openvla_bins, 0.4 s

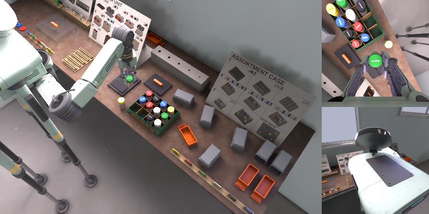R -151 -140 1244, 1 60 80, -96 24 -17, 33. Base. Camera 1143, 0 -56 -83

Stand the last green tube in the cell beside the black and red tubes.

166 196 112 116 149 156 57 128 128 128
